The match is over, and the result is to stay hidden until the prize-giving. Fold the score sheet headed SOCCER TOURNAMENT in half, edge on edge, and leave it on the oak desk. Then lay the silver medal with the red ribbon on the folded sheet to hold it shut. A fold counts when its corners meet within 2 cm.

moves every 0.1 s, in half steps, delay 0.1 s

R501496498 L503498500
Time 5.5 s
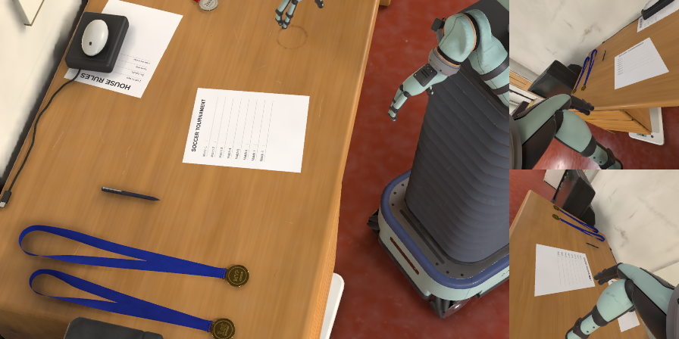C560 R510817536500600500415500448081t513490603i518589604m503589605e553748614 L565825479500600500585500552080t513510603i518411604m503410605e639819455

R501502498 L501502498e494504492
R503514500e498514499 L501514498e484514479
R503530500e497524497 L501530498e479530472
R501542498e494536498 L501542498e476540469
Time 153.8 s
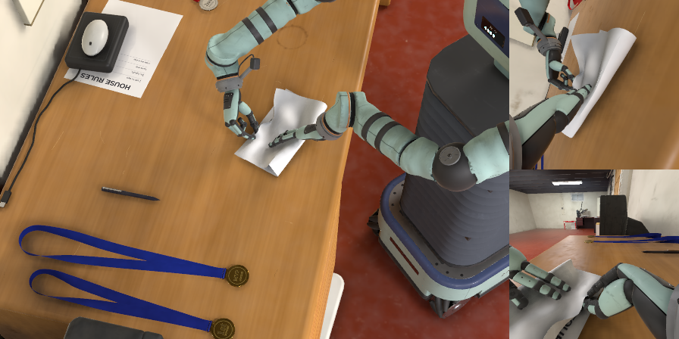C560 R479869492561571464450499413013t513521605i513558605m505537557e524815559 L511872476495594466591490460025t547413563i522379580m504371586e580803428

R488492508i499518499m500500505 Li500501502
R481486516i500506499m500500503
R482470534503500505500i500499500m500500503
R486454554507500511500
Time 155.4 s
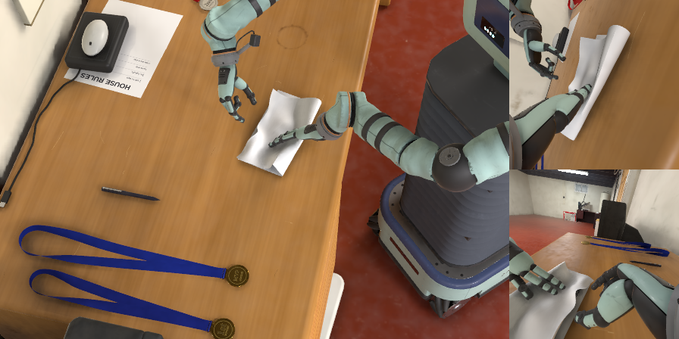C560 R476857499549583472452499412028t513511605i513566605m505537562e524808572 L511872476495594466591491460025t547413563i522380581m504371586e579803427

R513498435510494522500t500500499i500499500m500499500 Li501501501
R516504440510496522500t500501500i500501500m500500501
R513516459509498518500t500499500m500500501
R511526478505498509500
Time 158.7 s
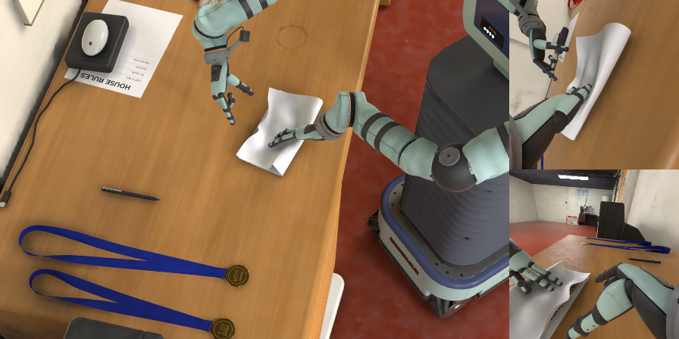C560 R473858507558575469454499411055t513493604i513586605m505536562e523809568 L511872476495594466591490460026t547413563i525378576m504371586e579803428

R504498501
hold
hold
Li500501502
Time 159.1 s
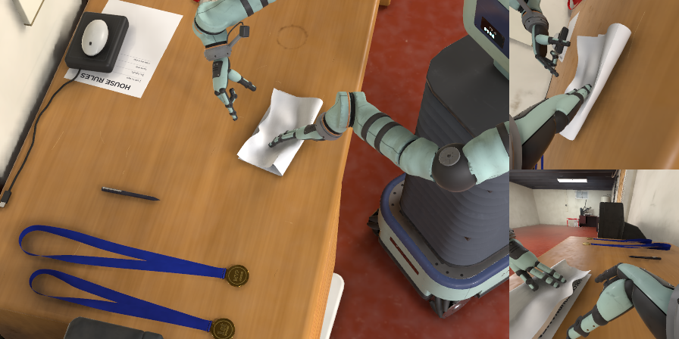C560 R474859507559574469454500411055t513493604i513586605m505536562e523809568 L511872476495594466591490460025t547413563i523379580m504371585e579803428

Lm500500501
hold
Li500501501
hold
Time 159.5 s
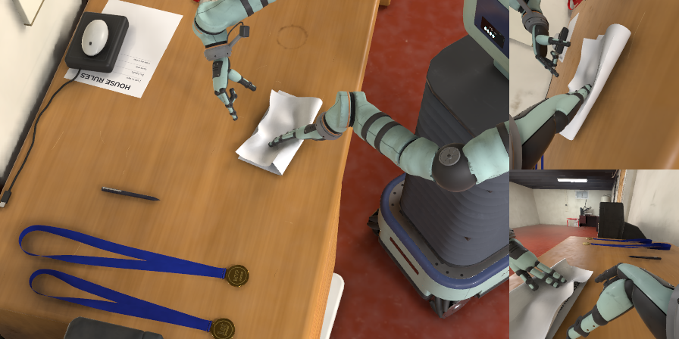C560 R474859507559574469454500411055t513493604i513586605m505536562e523809568 L511872476495594466591490460025t547413563i523379581m504371586e579803428

hold
Li499501501
hold
hold
Li500501501
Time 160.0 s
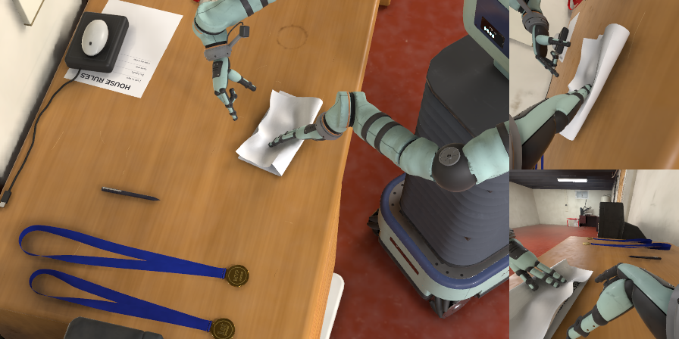C560 R474859507559574469454500411055t513493604i513586605m505536562e523809568 L511872476495594466591490460025t547413563i522379581m504371586e579803428

R504496498t500502500i500497500
R507508488498498499500t500508500i500491500 L503486500
R514520478498498496500t500512500i500488500 L503472500
R517526470497498495500t500511500i500488500 L503462503497504500500
R519526471497498495500t500510500i500494500 L503456505493506502500i501500499
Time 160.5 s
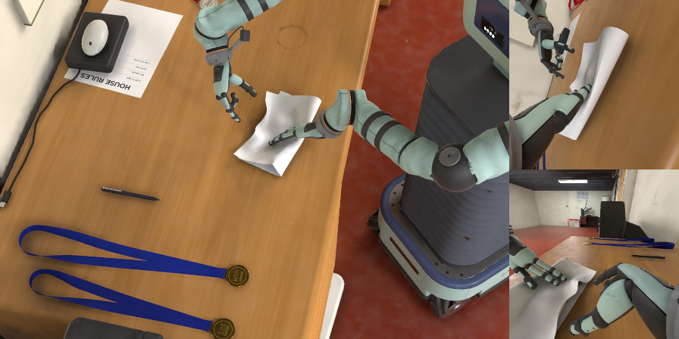C560 R475861505561573469455500411043t513501605i513577605m505536562e523811565 L511870476495594466591490460025t547413563i522380582m504371586e579802427

R521520478t500504500i500495500 L503448513487510503500e486466507
R521516484t499500500i500499500 L505442522485512503500i500499499e483460514
R522512490t500502500i500495500m500500499 L508456540489514501500
R521510491t500499500i500499500m500501500 L508478556493514499500
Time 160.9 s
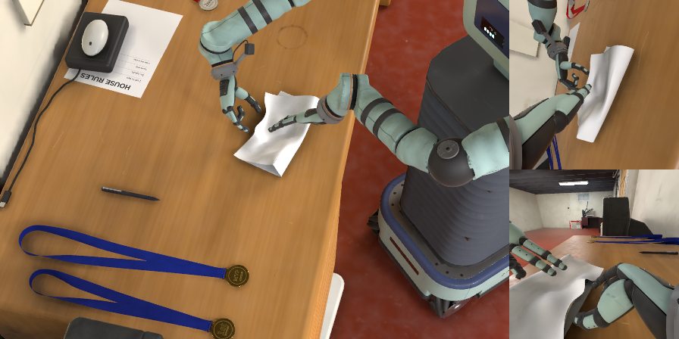C560 R479867499563571468455500411032t512508605i513569605m505536562e524814562 L511858480490590458588488454025t547413563i523380581m504371586e576794429

R514508493t501500500i499498500m500501500 L508490565493512499500
R508508496t500501500i500501500m500500501 L510498566496512499500
R506504500t500502500i500501500 L507514553498510499500
R506500500500500500500 L503528537500506500500
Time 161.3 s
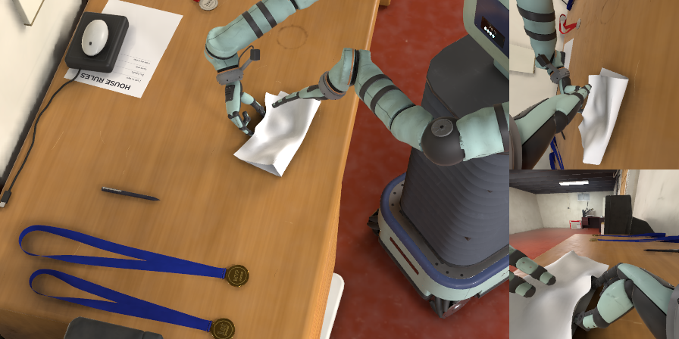C560 R481869498563571468455500411031t514509605i513567605m505537562e525816562 L512857492488589456583485447025t547413563i522379581m504371586e574794438

Rt498502500 L500534521
R504500498 L499534510
L502528507
Rt497503499i499501500 L506522508
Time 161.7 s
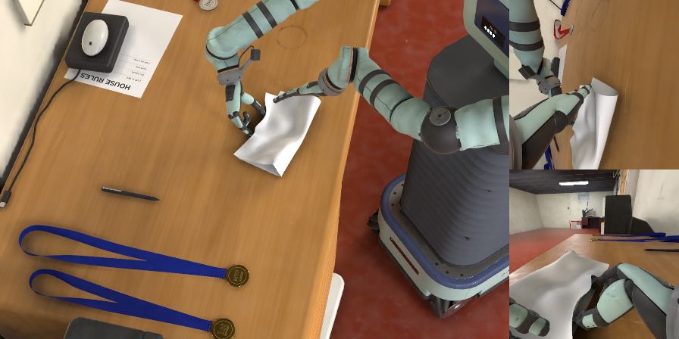C560 R481870498563571468455500411031t514509605i513568605m505537563e525816562 L512865498487589456582485445025t547413563i522379581m504371586e576799446

L509518508
L514514512
L517508511
Rt497502500 L518502507
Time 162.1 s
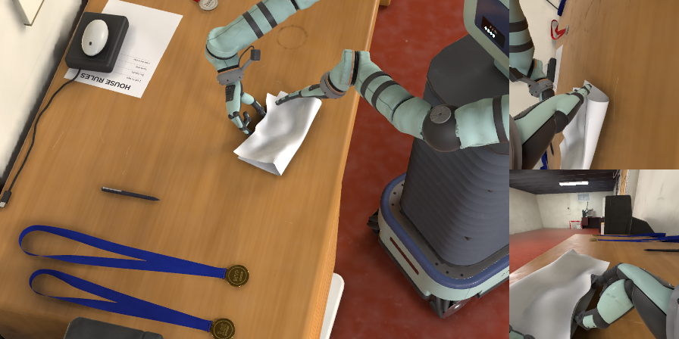C560 R481870498563571468455499411029t514511604i513568605m505537563e525816562 L514869500487589456582485445025t547413563i522379581m504371586e577801448

L507500504
Rt496502500 L496500499
L496500499
L500502500
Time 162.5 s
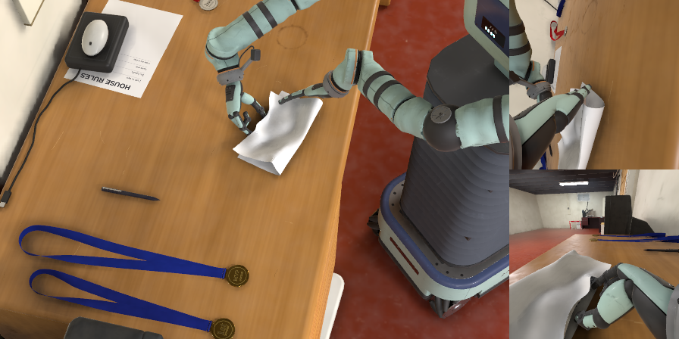C560 R481870498563571468455499411029t514511604i513568605m505537563e525816562 L515870501486589456582485445025t547413563i522379581m504371586e577802449

R503496500 L501500498
R503492500t496502500i499502500
R493490505
R480488512i500499500
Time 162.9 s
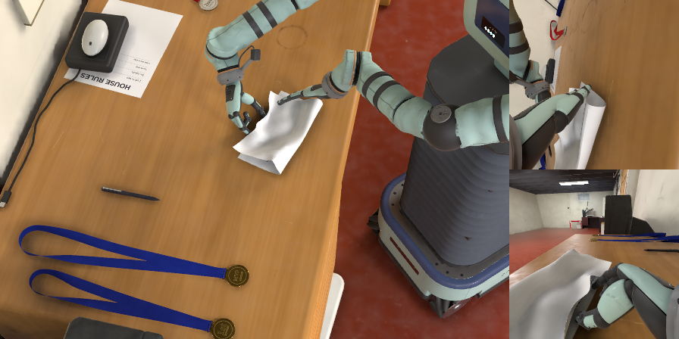C560 R481869498563571468455500411029t512512604i512569605m505537563e525816562 L514871501486589456582485445025t547413563i522379581m504371586e577802449

R465476517t501499500i501499500 Li501501501
R455460520
R463448516t502498500e477470462
R478444510t502499500
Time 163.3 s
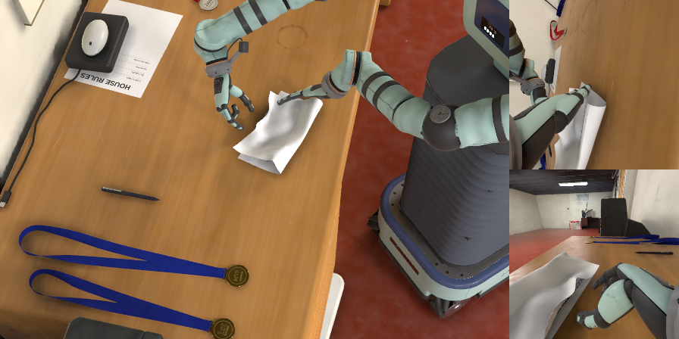C560 R473865502563571468455499411028t511512604i513568605m505537563e521811556 L514871501486589456582485445025t547413563i522379581m504371586e577802449

R492462506
R500482503
hold
hold
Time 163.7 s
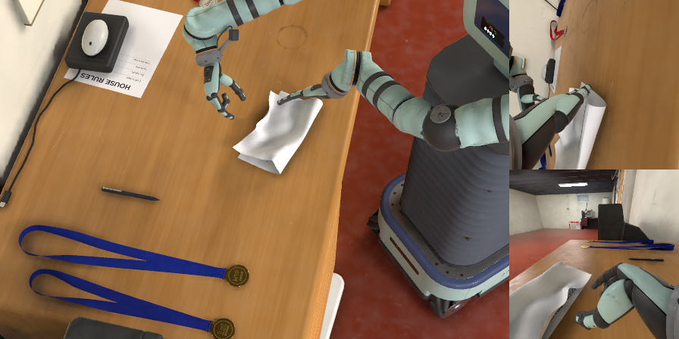C560 R470857504563571468455499411029t513511604i513568605m505537563e519808555 L514871501486589456582485445025t547413563i522379581m504371586e577802449

R520512498500500497500t500498500i500502500
R535528496498502496500t500492500i500508500
R541534495497502495500t500487500i500513500
R539532497497502495500t500486500i500513500 L503496500i501501501
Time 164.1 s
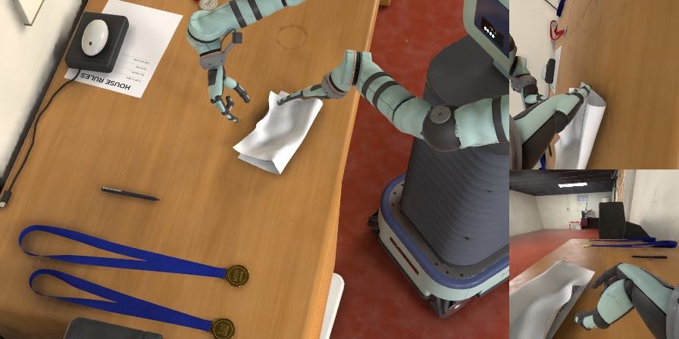C560 R473861503564570467455500411033t513508604i513571605m505537563e521811558 L514871501486589456582485445025t547413563i522379581m504371586e577802449

R538526492t500490500 L504484498498500499500e494486500
R536518488498502499500 L505470494500500497500
R530510489i500501500 L506462484504498493500
R525506489 L508458475507498488500i499499500
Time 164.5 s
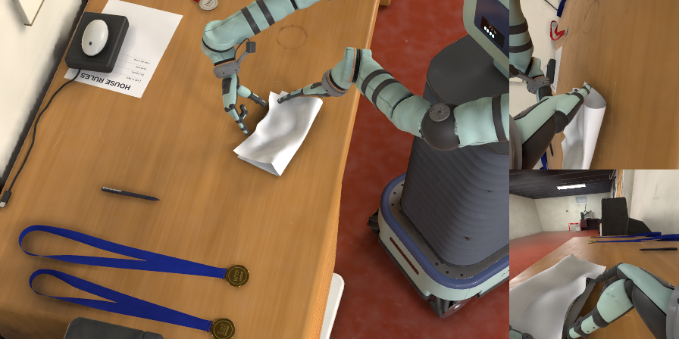C560 R481867501565567466454500411054t512494604i513584605m505537563e526817562 L515868501487589456582484444024t547413563i523380582m504371586e576800448

R518508491 L514462468507498485500
R512508495 L520470464503496484500
R507504498 L525484467497494487500i500500499
L529496472492494491500i500499498
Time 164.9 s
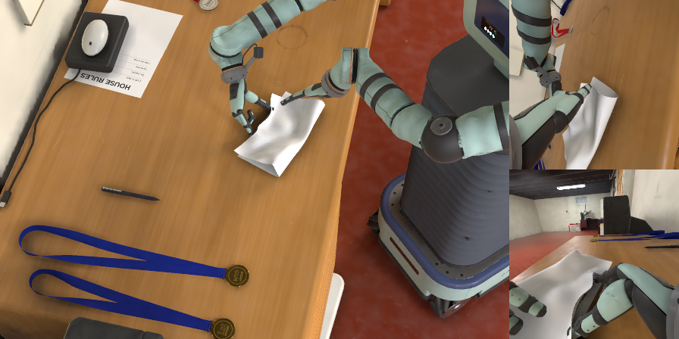C560 R484870500565567465454499411055t514494604i513585605m505537563e528819564 L518860494498591459581477446025t547413563i522379581m504371586e575795437

L528502482491496492500
L526504491491496495500i500499499
R503498500t498501500 L526506493493498496500
L526508493495498496500i500499498
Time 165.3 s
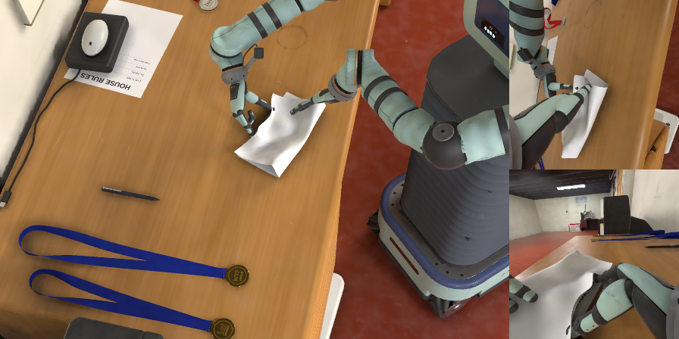C560 R484870500566567465454499411055t514494605i513585605m505537563e528819563 L523861490503589454581471450024t547413563i522380583m504371586e575795435

Rt497501500i499499500 L525510492495498496500i500498498
L525510492494498498500
L525510492i500499498
Rt497501500 L522508492i500499498
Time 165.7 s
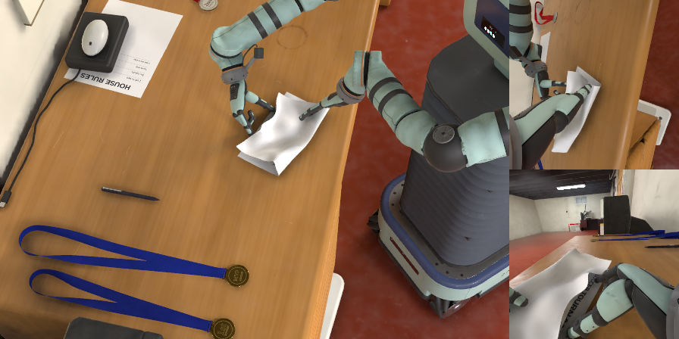C560 R484870500566567465454499411055t514493604i513585605m505537563e528819563 L528864489506587451581467452025t547413563i522379582m504371586e576797434

Rt496501500 L514504493
L507500498i500499499
Rt496502500 Li500498498
hold
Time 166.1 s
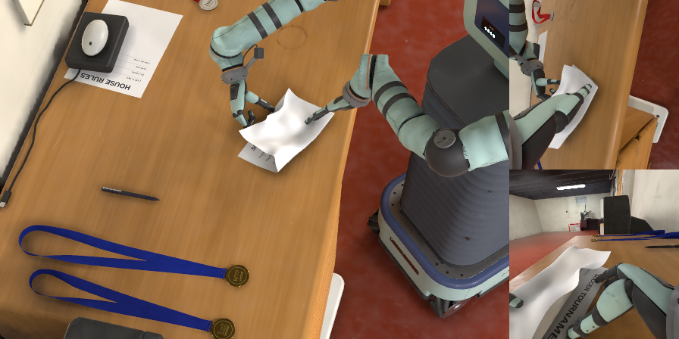C560 R484870499566567465454500411055t514493604i513585605m505537563e528819563 L531865487506587451581467452024t547413563i522380583m504371586e576797433

Li501498498
hold
hold
Rt496502500
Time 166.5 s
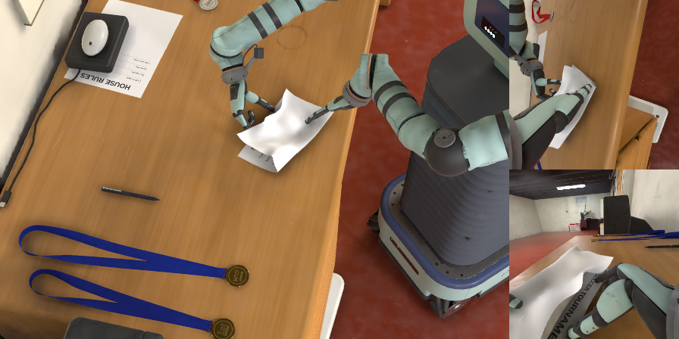C560 R484870500566567465454500411055t514493604i513585605m505537563e528819563 L531865488506587450581467452025t547413563i523379581m504371586e576797433

Rt495503500i500498500
hold
hold
Rt495503501
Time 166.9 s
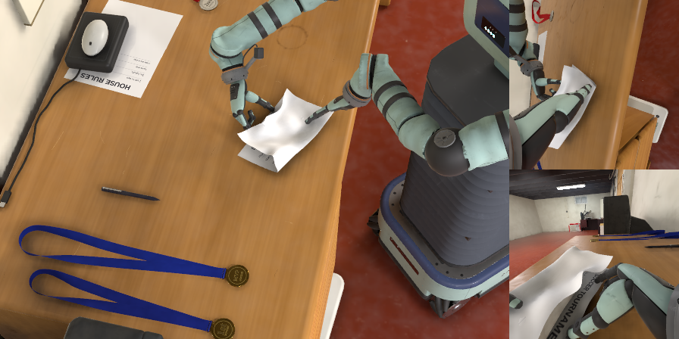C560 R484870500566567465453500411054t513493604i513584605m505537563e528819563 L531865488506587450581467452025t547413563i523379581m504371586e576797433

hold
Ri500500501
R503496500t495500500i500503500 L504500498
R503490500 L505504497
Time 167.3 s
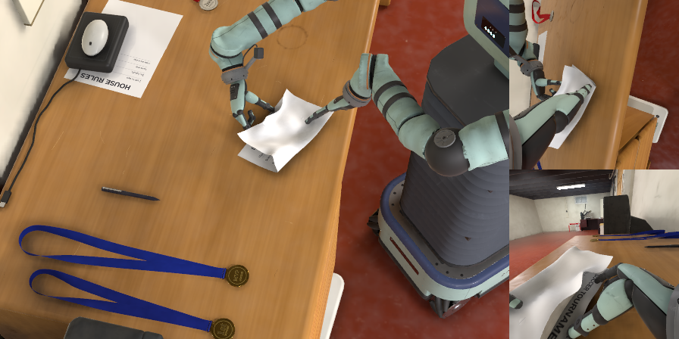C560 R484870500566567465453500411054t513494605i513584605m505537563e528819564 L531865488506587450581467452025t547413563i523379581m504371586e576798433

R503486497500504500500t495499499 L505506497
R502486491500514500500t498499499
R503488484499518502500t502498500
R504494477t504498500
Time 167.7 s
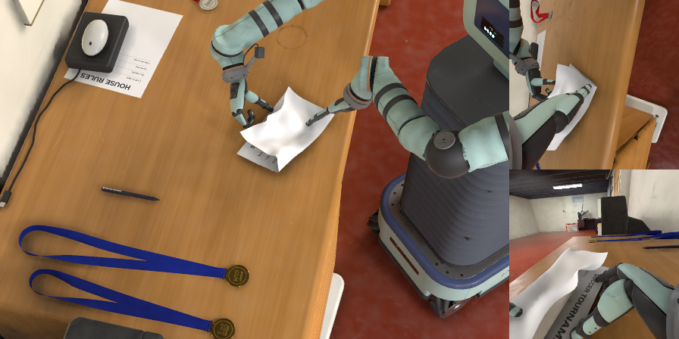C560 R484868499564567462449500414056t508494604i513587605m505537563e529820566 L532867487506587451581467452025t547413563i523379581m504371586e577798432

R504502480500504500500
R503510490
R504510495 L501490498
L500474500
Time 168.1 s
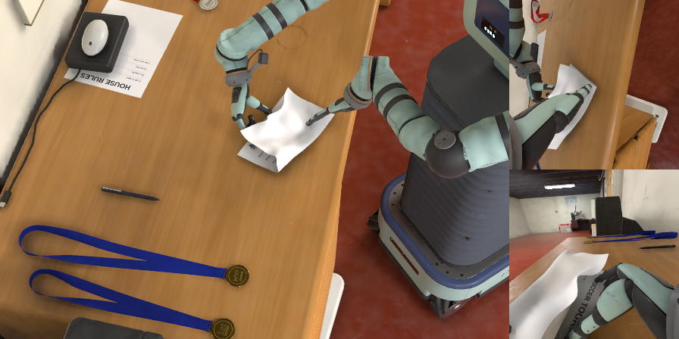C560 R484869495562567459445500417058t512492604i513587605m505537563e530821566 L532867487506587451581467452025t547413563i523379581m504371586e577798432

L491462495e491474495
R504498501 L479458482502496501500
Rt499501500 L466456469505494504500
L458458460505494504500
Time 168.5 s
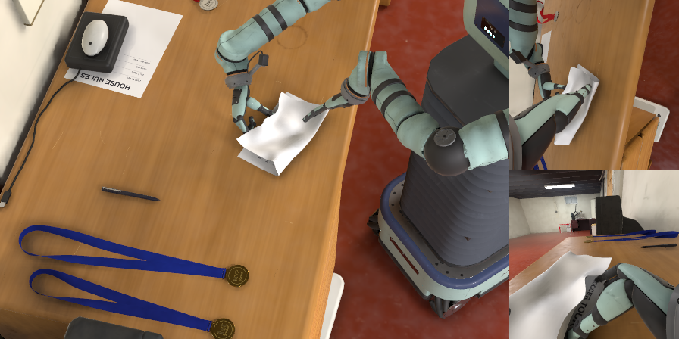C560 R484870495562567459445500417058t514491604i513587605m505537563e531821566 L528859485506587452582468453025t547413563i523379581m504371586e575792429

L453466453505492504500
L450480450505490504500
Rt498501500 L452492452503488505500
L456502450502488504500i500499499
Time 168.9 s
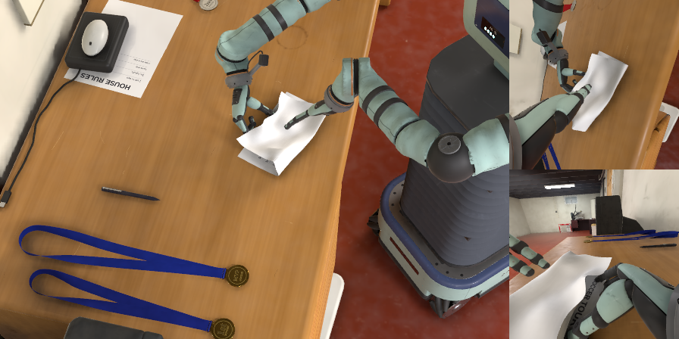C560 R484870495562567459445500417058t514491604i513587605m505537563e531821566 L518854476507589455586471457025t547413563i523379581m504371586e575790425

Ri499500500 L468514460500490503500
L489528475
L505530488497498500500
Rt497502500 L514522493495496496500
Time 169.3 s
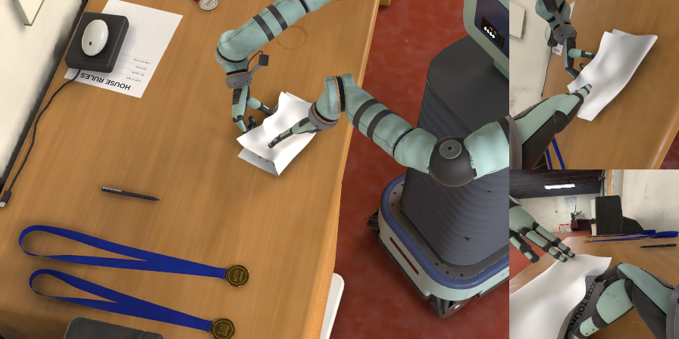C560 R484870495562567459445500417058t514491604i513587605m505537563e531821566 L511857468509589456589473463026t547413563i523378580m504371586e576793425

L516516493494496495500
L516514493495498496500
L518514491497498497500
Rt497502500 L518512491496498499500
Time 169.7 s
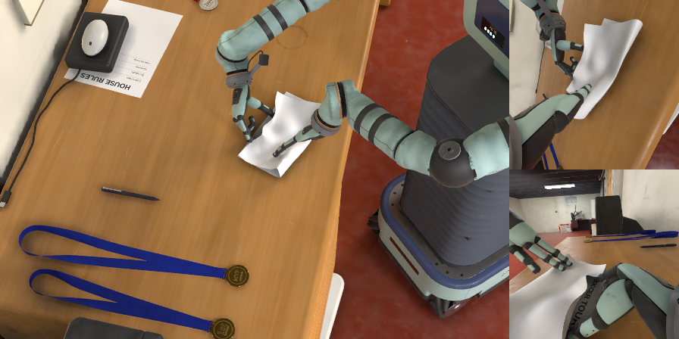C560 R484870495562567459445500417058t513491603i513587605m505537563e531821566 L514862466513587453589469466026t547413563i523378580m504371586e577795425

Rt497503500 L518512491496500499500
L516512493
Rt497505500 L512508495
hold
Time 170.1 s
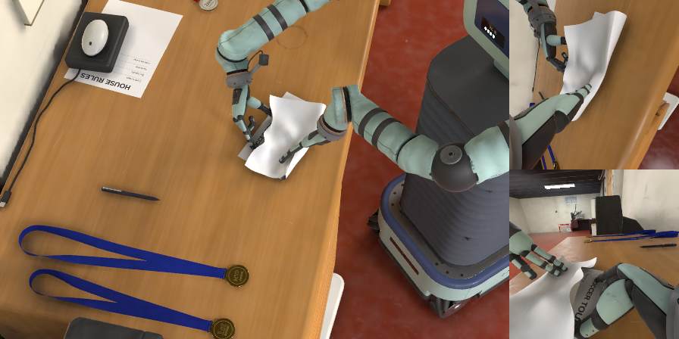C560 R484870495562567459445500417057t513493603i513587604m505537563e531821566 L517866464513586451589467467026t547413563i523378580m504371586e578797424

Rt497504501 L504498498
hold
Li500501500
hold
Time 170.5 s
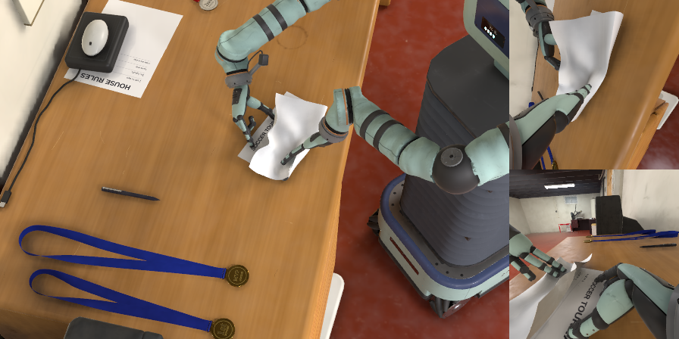C560 R484870495562567459445500416055t513495604i513587605m505537563e530821566 L518866464514586451589467467026t547413563i523378580m504371586e578797423

Rt497502500 Li499502502
Li499502502
hold
hold
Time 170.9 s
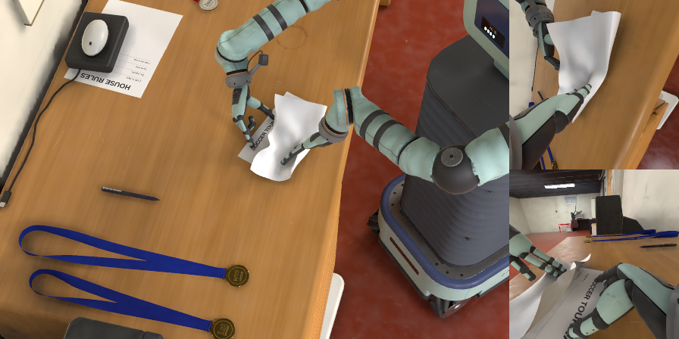C560 R484870495562567459445500416054t513495604i513587605m505537563e530821566 L518866464514586451589467467025t547413563i522379581m504371586e578797423

hold
hold
Li501499500
hold
Rt496502500
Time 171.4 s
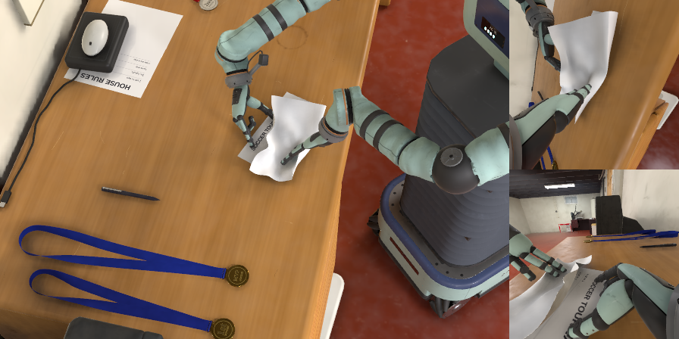C560 R484870495562567459445500416055t513495604i513587605m505537563e530821566 L518866464514586451589467467025t547413563i522379581m504371586e578797423

hold
Ri500499500
hold
Li500501500
hold
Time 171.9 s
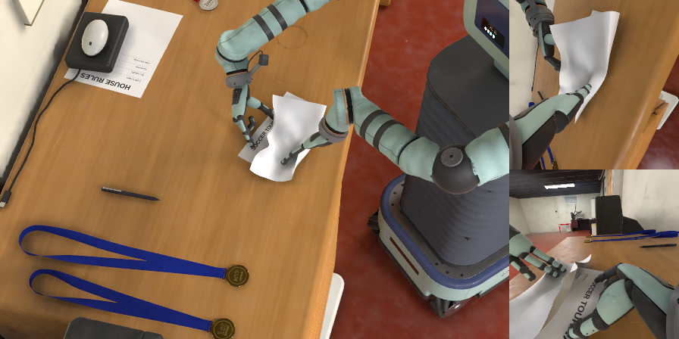C560 R484870495562567459445500417054t513495604i513586605m505537563e530821566 L518866464514586451589467467025t547413563i522379581m504371586e578797423

Li500500499
hold
Ri500501500
hold
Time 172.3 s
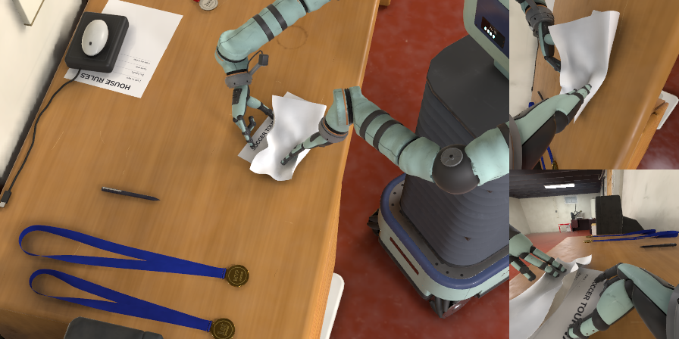C560 R484870495562567459445500417054t513495604i513586604m505537563e530821566 L518866464514586451589467467025t547413563i522380581m504371586e578797423

Li500500501
hold
hold
hold
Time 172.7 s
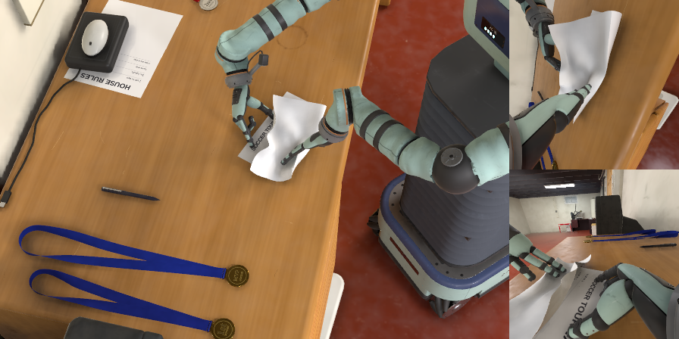C560 R484870495562567459445500417055t513495604i513587604m505537563e530821566 L518866464514586451589467467025t547413563i522379581m504371586e578797423

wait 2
Li500501500
L501498498
L501504496508504506500
L502512491518508515500
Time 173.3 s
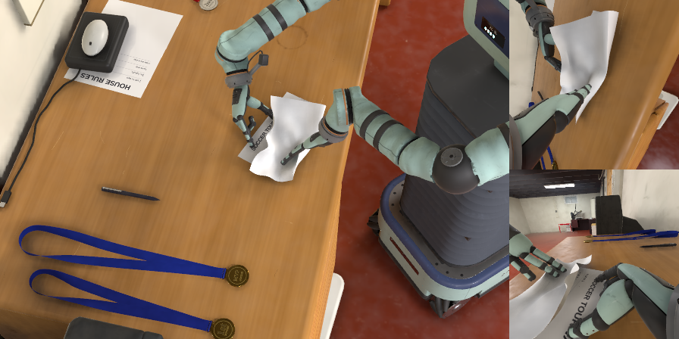C560 R484870495562567459445500417055t513495604i513587604m505537563e530821566 L518866464514586451589467467025t547413563i522380581m504371586e578797423

L503518487522510521500e527518449
L503520487520510522500e530520455
L501520490520510522500i500500501
Rt496502500 L499520492522510524500
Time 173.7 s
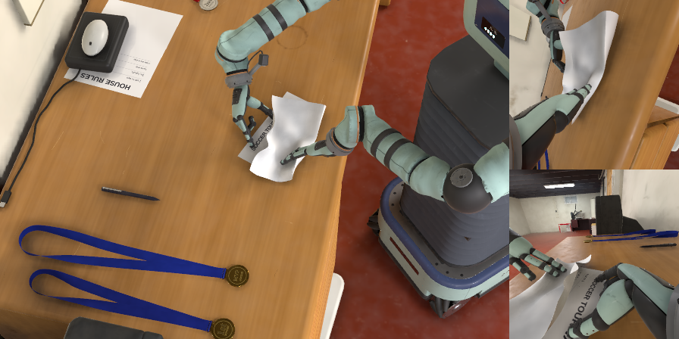C560 R484870495562567459445500417055t513495604i513587604m505537563e530821566 L517870462498593464589485458025t547413563i522380581m504371586e583801414

L500520494523510522500
L500518494520508520500
L496514499517508514500
L491510508511506509500
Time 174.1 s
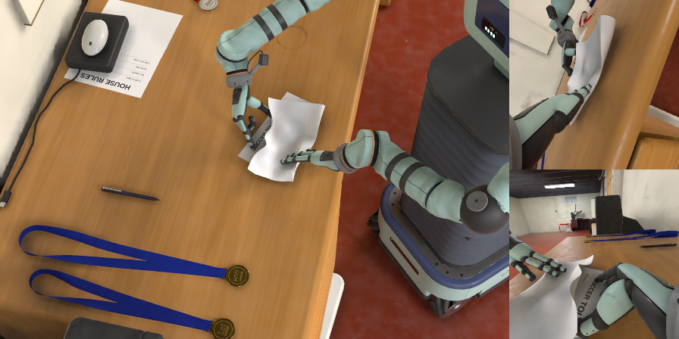C560 R484870495562567459445500417054t513495604i513587604m505537563e530821565 L516875462480596480587507451025t547413563i522379581m504371586e591808407

L490504512505504504500i501501501
L490500515502504501500
L490498512500504500500i501501501
L490496512500504500500
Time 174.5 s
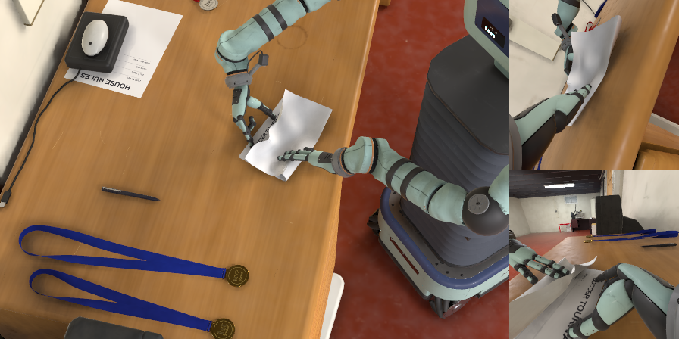C560 R484870495562567459445500417054t513495604i513587604m505537563e530821565 L513877464476596486584514448025t547413563i522380581m504371586e591810409

L490496512500504500500
L488496514500504500500i500500499
L488496514
L491496514500504500500
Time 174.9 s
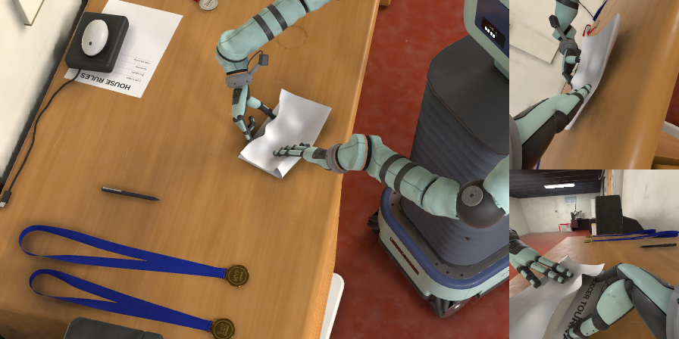C560 R484870495562567459445500417054t513495604i513587604m505537563e530821565 L511877467476596487583513445024t547413563i523380582m504371586e589809412

L496496507i499499500
L500498503i499500501
Li500500501
hold
